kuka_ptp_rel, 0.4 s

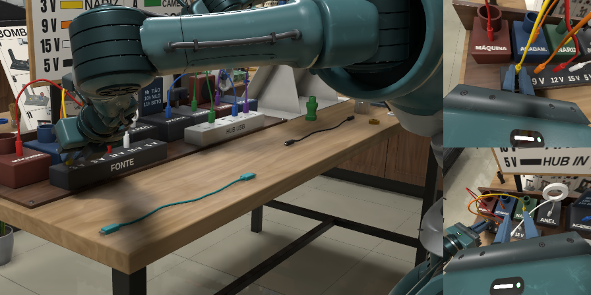R joints 105 12 -106 92 -128 53 77, 591 69 217, 73 31 -61, 39 -92 0, 26. L joints 84 56 -108 101 -153 32 71, 601 242 66, 77 -20 -60, -25 -97 0, 10. Torso joints 355. Base. Camera -237 927 385, 56 -78 -27, -81 -59 3

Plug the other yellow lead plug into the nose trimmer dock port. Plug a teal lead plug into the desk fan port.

R: PTP_REL {A1 -0.01, A2 0.01, A3 -0.01, A4 0.05, A5 -0.06, A6 0.02, A7 0.06}
L: PTP_REL {A1 0.58, A2 0.79, A3 -0.01, A4 1.20, A5 0.46, A6 0.50, A7 -0.40}
L: GRIP(28.0)
